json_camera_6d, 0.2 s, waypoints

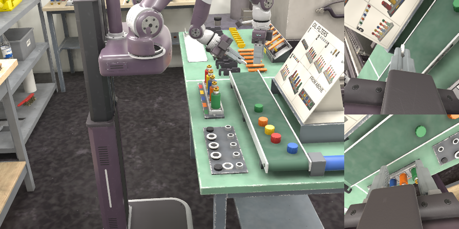R 343 -224 1591, 3 88 47, -34 45 -83, 52. L 290 -233 1707, 83 55 9, -55 84 -4, 5. Base. Camera 1683, -4 -88 -47
{"right": {"position": [0.343, -0.224, 1.591], "rotation": [0.939, 0.138, -0.314, -0.342, 0.446, -0.827], "gripper": 0.052}, "left": {"position": [0.290, -0.233, 1.707], "rotation": [0.098, 0.012, -0.995, -0.547, 0.836, -0.043], "gripper": 0.005}, "base": [0.000, 0.000, 0.000]}

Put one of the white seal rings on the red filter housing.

{"right": {"position": [0.355, -0.232, 1.600], "rotation": [0.928, 0.156, -0.339, -0.372, 0.448, -0.813], "gripper": 0.052}, "left": {"position": [0.330, -0.206, 1.654], "rotation": [-0.314, 0.315, -0.896, -0.166, 0.911, 0.378], "gripper": 0.000}, "base": [0.000, 0.000, 0.000]}
